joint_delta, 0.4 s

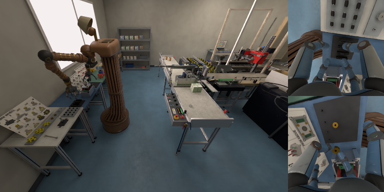R joints 59 89 -134 135 49 -58 -37, 429 -242 150, 10 6 -99, -58 81 -1, 22, tips 0 -21 178, 116 0 177, 0 20 178, -115 0 177. L joints 61 113 -147 137 59 -36 -48, 387 387 196, 0 0 -100, 61 79 0, 66, tips 0 42 179, 43 0 179, 0 -43 179, -43 0 179. Torso joints 527. Base. Camera -602 1650 1101, -1 -82 -58, -100 1 0

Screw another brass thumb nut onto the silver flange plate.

R384572552570581493378486t500511495i500500500m500485492r500500500 L500500500500500500500499t500500500i500500500m500500500r499500500 B500500500
